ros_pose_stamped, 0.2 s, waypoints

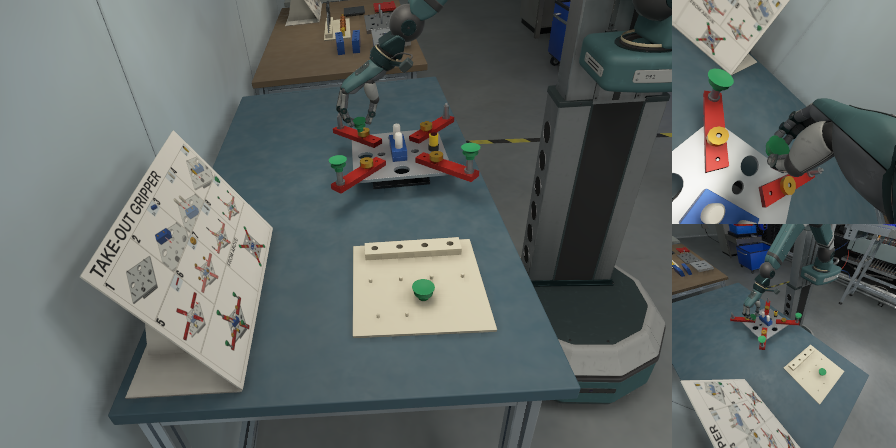R 126 -642 157, 1 -2 -100, 6 -100 2, 24, tips 15 27 124, 24 67 125, 7 66 125. Base. Camera 1185 -547 642, -79 -14 -59, -9 99 -11
pose: {position: {x: 0.1257, y: -0.6418, z: 0.1569}, orientation: {x: 0.999, y: 0.031, z: 0.007, w: 0.011}}
gripper: {position: 0.0240}
thumb: {thumb_x: 0.0152, thumb_y: 0.0275, thumb_z: 0.1238}
index: {index_x: 0.0241, index_y: 0.0666, index_z: 0.1249}
middle: {middle_x: 0.0069, middle_y: 0.0664, middle_z: 0.1248}
base: {forward: 0.0000, left: 0.0000, turn_left: 0.000}

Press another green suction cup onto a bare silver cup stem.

pose: {position: {x: 0.0734, y: -0.6646, z: 0.1623}, orientation: {x: 1.000, y: -0.008, z: 0.004, w: 0.012}}
gripper: {position: 0.0094}
thumb: {thumb_x: 0.0168, thumb_y: 0.0409, thumb_z: 0.1201}
index: {index_x: 0.0232, index_y: 0.0600, index_z: 0.1232}
middle: {middle_x: 0.0065, middle_y: 0.0601, middle_z: 0.1228}
